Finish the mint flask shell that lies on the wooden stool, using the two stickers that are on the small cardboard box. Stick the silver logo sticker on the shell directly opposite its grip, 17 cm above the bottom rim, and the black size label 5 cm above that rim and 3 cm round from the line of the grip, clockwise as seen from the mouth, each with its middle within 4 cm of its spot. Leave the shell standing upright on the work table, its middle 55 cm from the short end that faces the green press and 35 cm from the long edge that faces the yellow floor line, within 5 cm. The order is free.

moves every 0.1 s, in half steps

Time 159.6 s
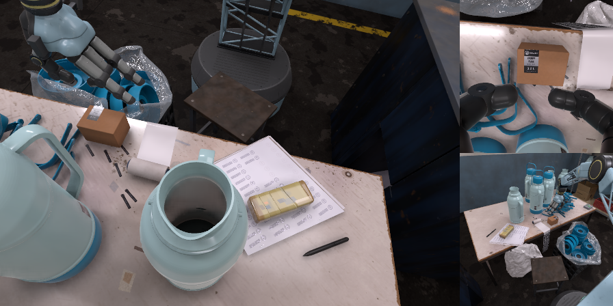C558 R431613355501600499599499484032t500468659i530623659m500523659r470623659e485494442

R489560506i500505496m500502501r500505496
R495546502i500505496r500505496
R495532502
R497518501
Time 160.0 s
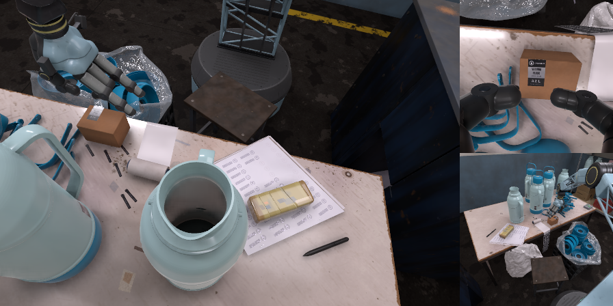C558 R428625356501600500599500483031t500471658i530625657m500526660r470623658e483500440

R500508500
hold
hold
R500502500500502500500
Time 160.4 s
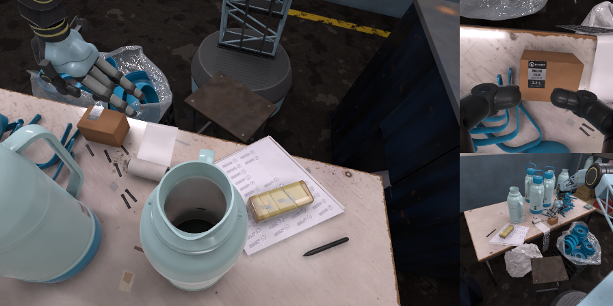C558 R428626356500600500599500483031t500471658i530623658m500526660r470625657e483501440

R501516498500510500500
R501534496500516500500
R504548495500520500500
R504552495500522500500
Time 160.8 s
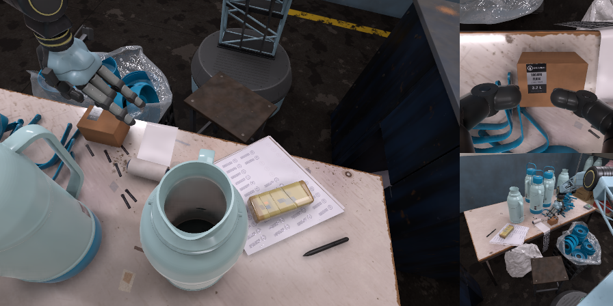C558 R428633355501600500596500473031t500471658i530623658m500526660r470625657e483505438

R501544496499516502500
R501534498499508502500
R500524500
R500518500
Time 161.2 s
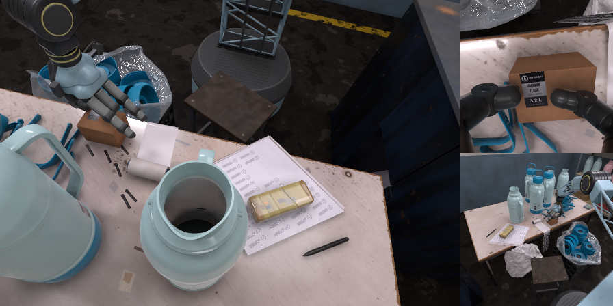C558 R429640354500600500594500466031t500471658i530623658m500526660r470625657e483510436

R499510502
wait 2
R499506502t500503500m500498501
Rt500505500m500496501
hold
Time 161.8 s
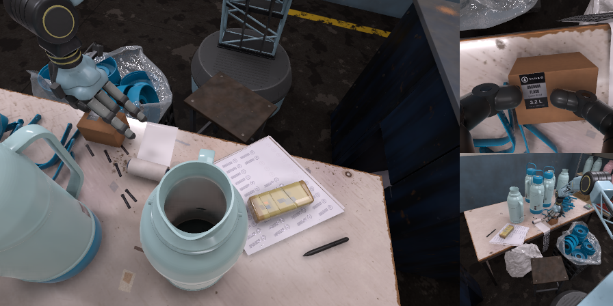C558 R428641354500600500594500466028t500473657i530623658m500525659r470625657e483510436

Rm500496501
Rt500498500m500496501
Rm500496501
Rm500496501
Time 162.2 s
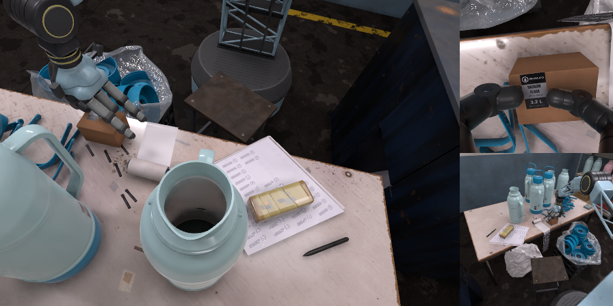C558 R428641354500600500594500466024t500473657i530623658m500521659r470625657e483510436

Rm500496501
Rm500496501
Rt500502500i500501499m500499500r500499501
Rt500505499i500498501m500497499r500496503
Ri500494505m500497498r500493506
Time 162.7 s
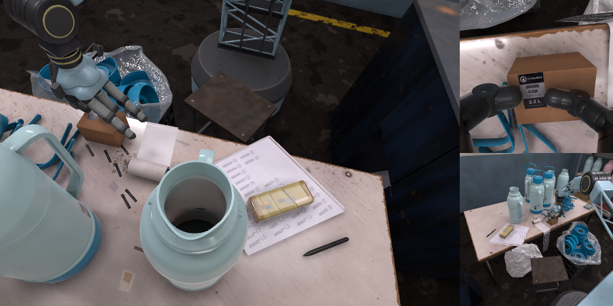C558 R429641354500600500594500466023t500473658i530622659m500519660r470624658e483510436

Ri500493506m500495498r500493506
Ri500495504r500492506
Ri500496502r500492506
R499506502501494498500i500497502r500492506
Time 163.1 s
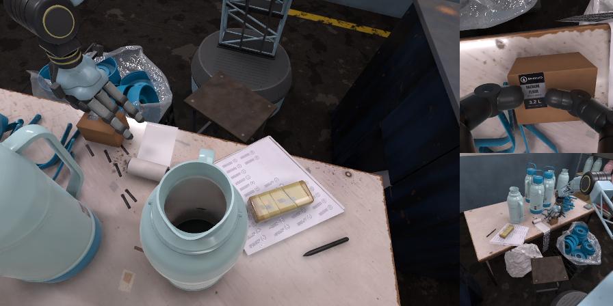C558 R429641354500600500594500466022t500474657i530613667m500519659r470615665e483510436

R499504504501486498500i500497502r500492505
R499504504500482500500i500493504r500493505
R500504500500480500500i500494503r500495503
R500504500500482500500t500503499i500496503r500495503
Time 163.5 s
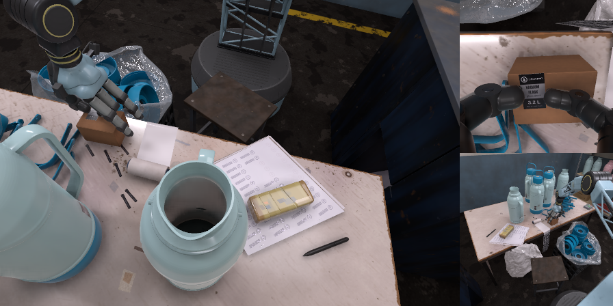C558 R428641355500600500597500477020t500475657i530606671m500518659r470607671e482510437

R502504501501484498500i500495503r500498501
R502504501501488498500r500498501
Ri500499500m500496499r500498501
Rt500503499i500499500
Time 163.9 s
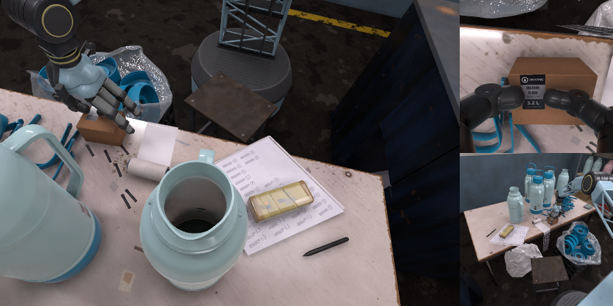C558 R428641355500600500599500484020t500475657i530602673m500518659r470604672e481511437

R502504501500500500500i500499500r500498501
Ri500497501r500498501
hold
Rm500496499
Rt500502499i500506497m500498499r500505497
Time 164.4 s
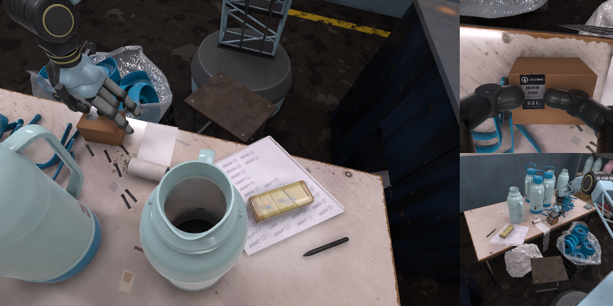C558 R428641355500600500599500484019t500475657i530600673m500518659r470601673e481510437

R502502501t500501500i500515491m500503500r500515490
R500500500501492498500t500499500i500516490m500506501r500518488
R497498501501486496500t500498500i500516489m500507501r500516489
R497500501501490498500i500513490m500506501r500512491
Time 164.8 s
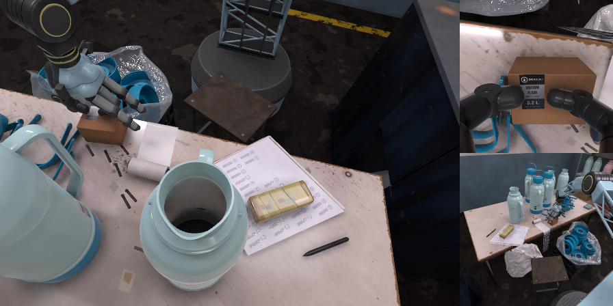C558 R428641355501600500600499490025t500474657i530618662m500523659r470620661e480511438

R499502502t500498501m500505501
R502506501500498500500
R500508500m500503501
hold
Rm500502502
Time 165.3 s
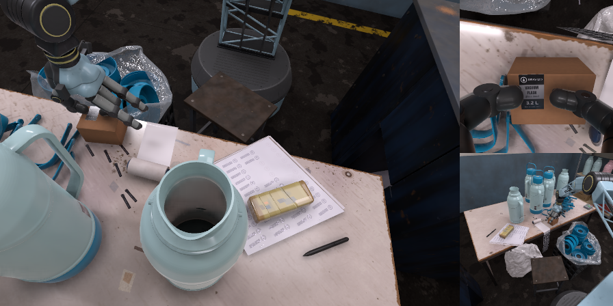C558 R428641355501600500600499492028t500474657i530624657m500525659r470624658e480511438

R502508501
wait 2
R500502500
R500496500t500498501
R499492502
R499492502t500499501m500502502
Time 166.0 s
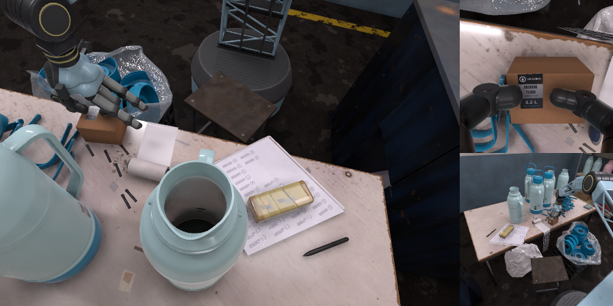C558 R428640355501600500600499492030t500472658i530624657m500525660r470624658e480511438

R496494500500494500500
R492496499500488500500m500499500
R491498501500490500500m500498499
Rt500501499
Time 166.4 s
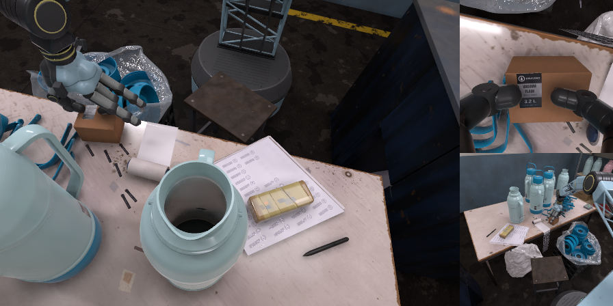C558 R426639355501600500600499497031t500471659i530624657m500526661r470624658e479511439

Rt500502499m500499499
Rt500502498
hold
Rt500502498
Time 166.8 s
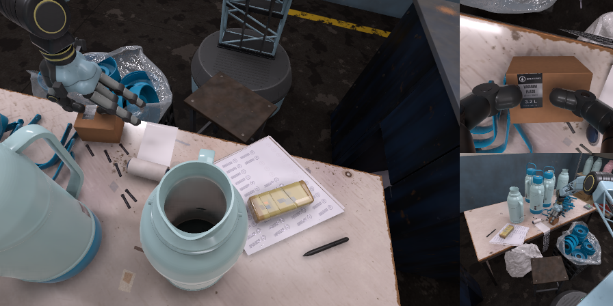C558 R426640355501600500600499497029t500472659i530624657m500525660r470624658e479511439

R506500500500506500500
R511500500500514500500t500502498
R514500497500518500500t500503498
R514502497500518500500
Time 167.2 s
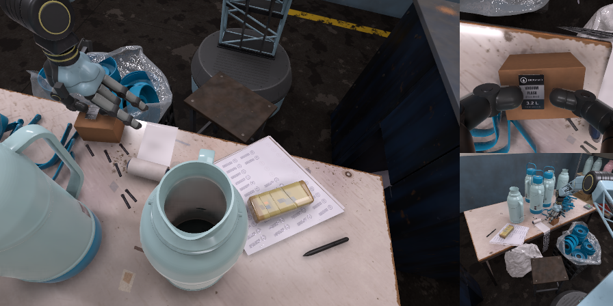C558 R429640354501600500599499488028t500474657i530624657m500525660r470624658e480510438

R511502500499518502500
R508502501499518502500t500501500
R507504498500512504500e520496488
R504508500502504505500t500500501
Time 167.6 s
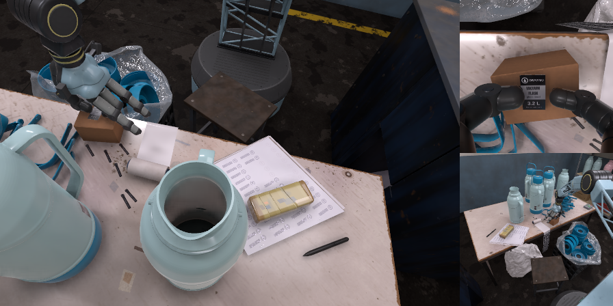C558 R430641354499600500597501477026t500475657i530624657m500524660r470624658e483509436

R503508499
R499508502t500499501
R499508502
hold
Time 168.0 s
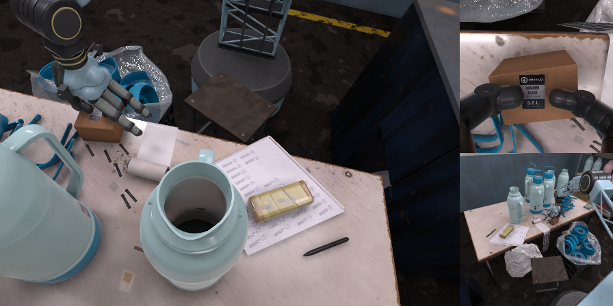C558 R430641354498600500597502477026t500474658i530624657m500524659r470624658e484509436

Rt500499501
Rm500502502
Rt500497501m500504503
Rt500493501m500507503
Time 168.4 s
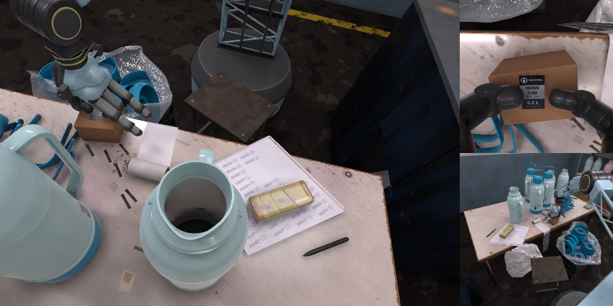C558 R430641354498600500597502477026t500474658i530624657m500524659r470624658e484509436

Rm500508503
Rt500492501m500509503
Rt500494501m500509503
Rm500509503
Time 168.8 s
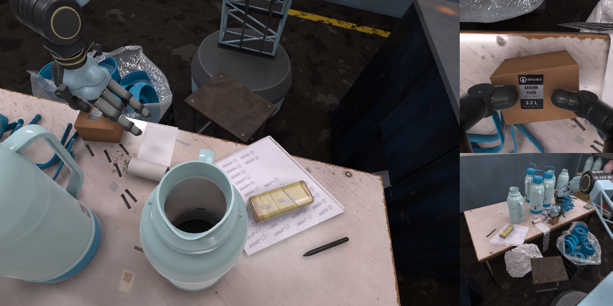C558 R430641354498600500597502477036t500468658i530624657m500527659r470624658e484509436

hold
Rm500508503
hold
Rt500500501m500507504
Rt500501500m500504503
R500506500t500504499i500498502m500498500r500499500
R502500501t500506498i500493506m500494499r500495504
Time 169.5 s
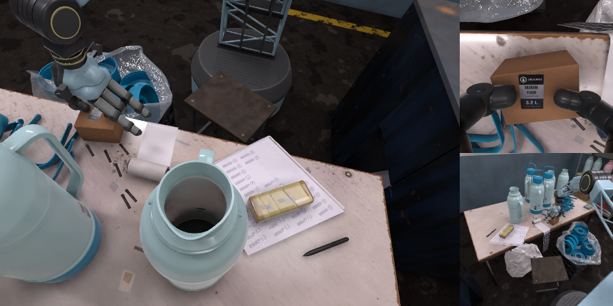C558 R430641354498600500597502478038t500468658i530624658m500529659r470622660e484509436

R500494500500498500500t500506498r500491507
R496492500499492497500i500492506m500495499r500492506
R491494501498486495500t500499501i500505495m500503502r500511490
R493500502500490496500
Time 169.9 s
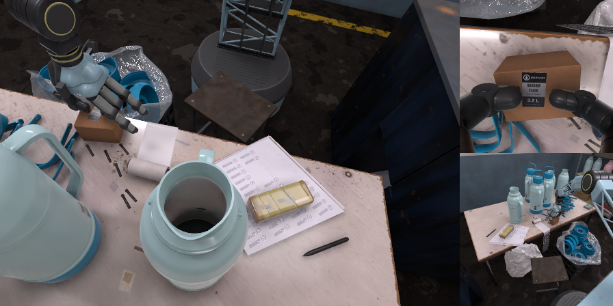C558 R429640355500600500599500484030t500471657i530619661m500525659r470614666e482509437

Rr500516487
R501500498m500502500
Rt500499500r500505496
Rt500503500m500498500r500501499
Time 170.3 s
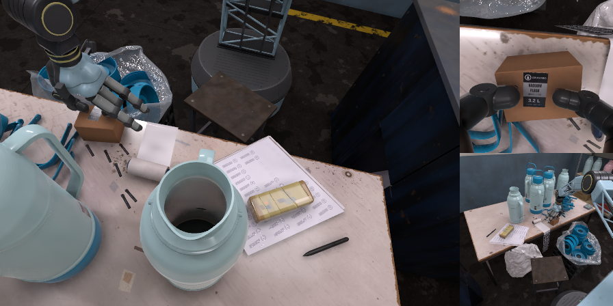C558 R429640354501600500599499484035t500470658i530624657m500528660r470625657e482510437

R500502500t500501500m500499500
R500506500t500504499i500498502m500495498r500498501
R500508500t500501500i500501500m500499500r500500499
R500508500t500499500m500499500r500501499
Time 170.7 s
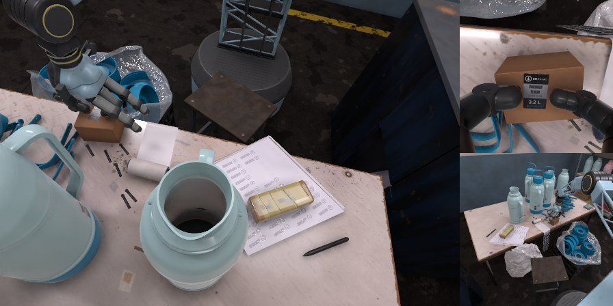C558 R429641354501600500599499484029t500472657i530625657m500525659r470623658e481510437

R502506501t500503499i500497503m500494498r500498502
R502506501t500507497i500493506m500488495r500495504
Rt500509497i500493506m500486494r500493506
Ri500492506m500490497r500492506
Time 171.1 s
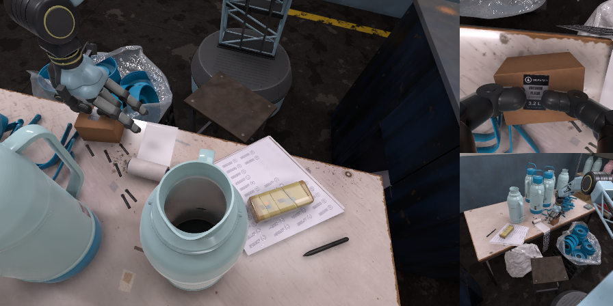C558 R429641354500600500599500484012t500478655i530619662m500514655r470619661e481511437

Rt500497503i500505496m500505505r500505496
Rt500498503m500504506
R500500500t500501504m500501505
Rt500504502
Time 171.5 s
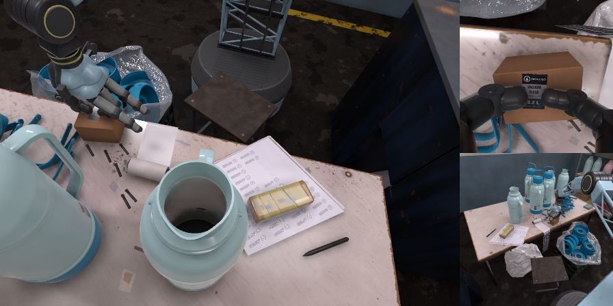C558 R429641354500600500599500484013t500479657i530624658m500515659r470624657e481510437

Rt500505501m500497501
Rt500505501m500496501
Rt500504501m500496501
Rt500504500m500496500
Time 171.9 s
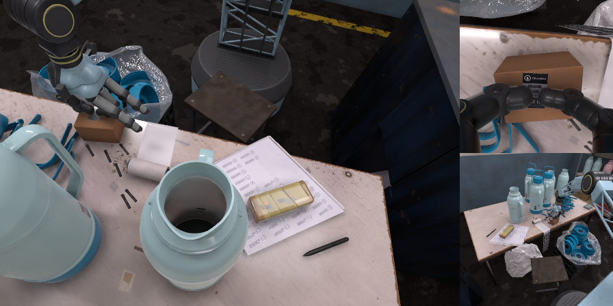C558 R429641354500600500599499484005t500483658i530624658m500512660r470624657e481510437

Rt500504500m500495500
Rt500504500m500496500
hold
Rt500504501
hold
Rt500499500m500500501
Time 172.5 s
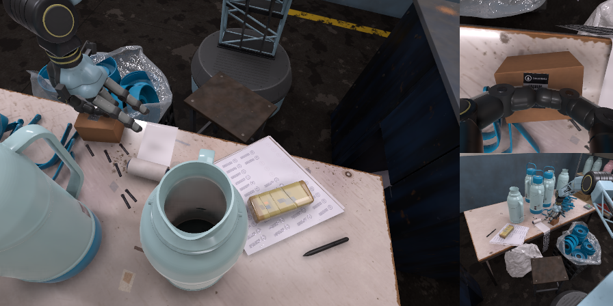C558 R429641354500600500599500484000t500488658i530624658m500508660r470624657e481510437

Rt500500499i500499501m500497499r500497503
Ri500496503r500493506
Rt500501500i500495504m500497499
Ri500495504r500494505
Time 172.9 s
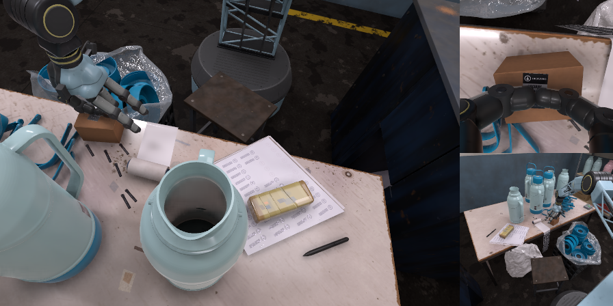C558 R429641354501600500599499484000t500487657i530619661m500508659r470619662e481510437

R499508502i500494505r500494504
Ri500494505r500495504
hold
Ri500499500r500496502
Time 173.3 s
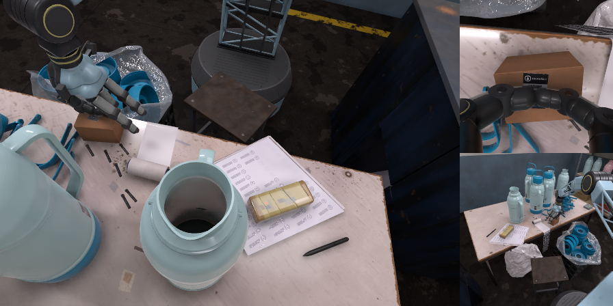C558 R429641354500600500599500484000t500488657i530614666m500508659r470614666e481510437

R502504501t500501500i500501499r500498501
R502500501
R499494502i500497502r500499500
R499490502i500497502r500499501
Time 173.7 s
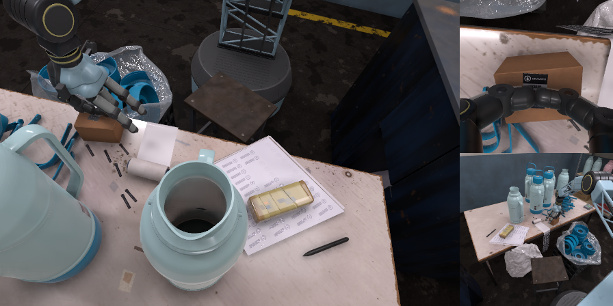C558 R429640355501600500599499484000t500487658i530613666m500507660r470611667e481510437

hold
Ri500498501
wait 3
Rt500498500i500504498m500502500r500504497
Rt500491501i500510493m500510500r500510493
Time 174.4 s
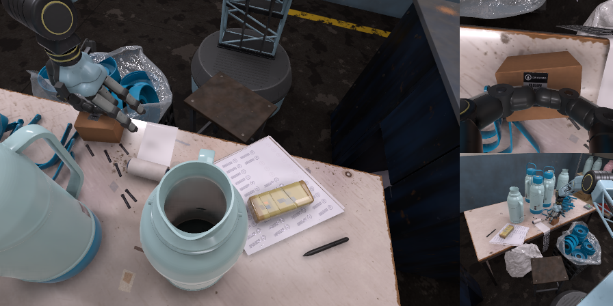C558 R429640355501600500599499484000t500487658i530613666m500508660r470612667e481509437

Rt500487501i500513490m500516500r500513490
Rt500488500r500511491
Rt500492500
hold
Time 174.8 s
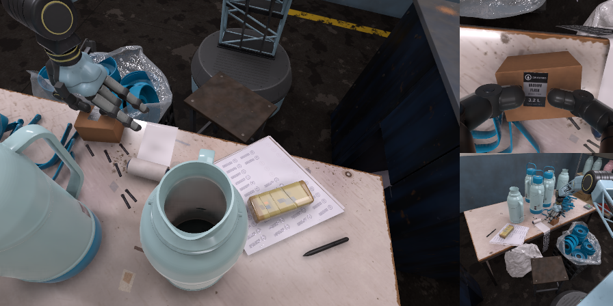C558 R429640355501600500599499484025t500475658i530624658m500523660r470622659e481509437

Ri500501499r500503497
Rm500501500
hold
Rr500504497
hold
R500502500r500503498
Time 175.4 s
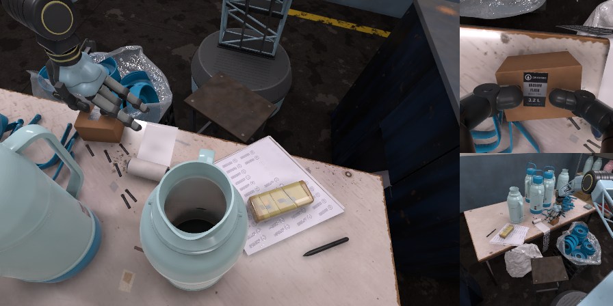C558 R429640355501600500599499484027t500473658i530624657m500524660r470623658e481509437

R500506500
R500508500
R500510500r500499501
R500510500
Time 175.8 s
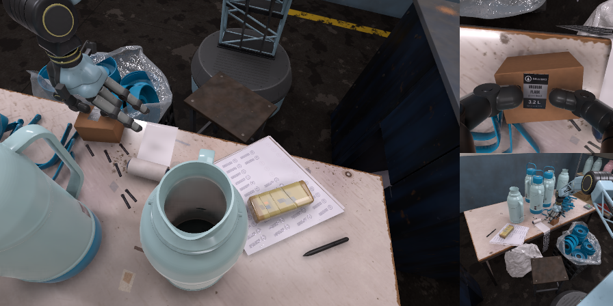C558 R429641355501600500599499484027t500473658i530625657m500524660r470625657e481510437

R502510501
hold
R502508501m500500501
hold
Rt500501501m500499501
Rt500504501m500496501
hold
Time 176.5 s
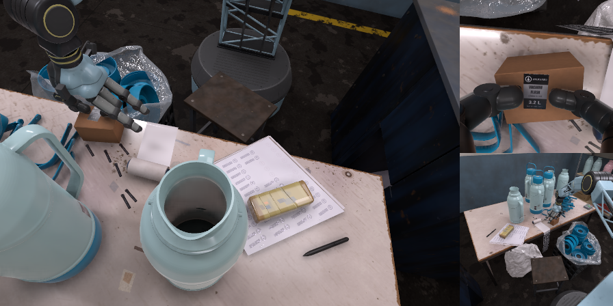C558 R429641354500600500599500484026t500474658i530625657m500523660r470625657e481510437

Rt500504500m500495500
Rt500504500m500495500
Rt500499500m500495500
Rt500500499i500499501m500498499r500499500
Rt500501499i500495504m500497498r500496503
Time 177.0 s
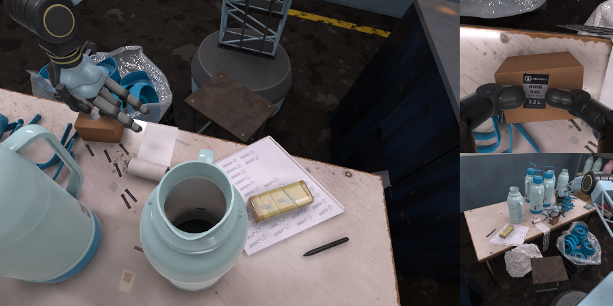C558 R429641354500600500599500484020t500476658i530625657m500519660r470624658e481510437

Ri500493506r500494505
Ri500493506m500497499r500492506
Rt500502500i500492506r500492506
Ri500493505r500492506
